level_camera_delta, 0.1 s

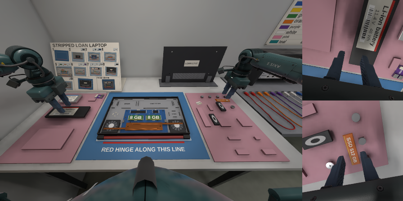R 429 352 454, 0 100 0, 6 0 100, 31. L -381 312 315, 0 100 0, 0 0 100, 33. Base. Head -2 41. Camera 402, 0 66 75, 100 0 0

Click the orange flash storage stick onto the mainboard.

R502501500500497500500 B500500500
